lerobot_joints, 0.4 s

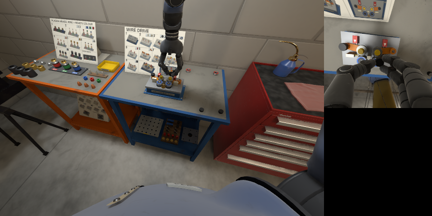R joints 143 13 -146 112 -38 35 -75, 710 -99 148, -1 -2 -100, -28 -96 2, 12, tips 0 -17 176, 15 20 178, -15 16 177. Torso joints 605. Base. Camera 132 -9 536, 63 -4 -77, -7 -100 0
{"j1.pos": 142.9, "j2.pos": 13.0, "j3.pos": -145.7, "j4.pos": 112.3, "j5.pos": -38.2, "j6.pos": 34.8, "j7.pos": -74.5, "grip.pos": 8, "thumb_x.pos": 0.0, "thumb_y.pos": -16.8, "thumb_z.pos": 176.0, "index_x.pos": 15.2, "index_y.pos": 19.8, "index_z.pos": 177.8, "middle_x.pos": -15.2, "middle_y.pos": 15.6, "middle_z.pos": 177.3, "t1.pos": 605.2, "forward.pos": 0.0, "left.pos": 0.0, "turn_left.pos": 0.0}

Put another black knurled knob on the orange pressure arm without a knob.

{"j1.pos": 141.4, "j2.pos": 17.8, "j3.pos": -146.3, "j4.pos": 113.6, "j5.pos": -42.8, "j6.pos": 31.2, "j7.pos": -104.1, "grip.pos": 0, "thumb_x.pos": 0.0, "thumb_y.pos": -4.9, "thumb_z.pos": 171.0, "index_x.pos": 15.2, "index_y.pos": 8.0, "index_z.pos": 173.8, "middle_x.pos": -15.2, "middle_y.pos": 6.9, "middle_z.pos": 174.3, "t1.pos": 604.3, "forward.pos": 0.0, "left.pos": 0.0, "turn_left.pos": 0.0}
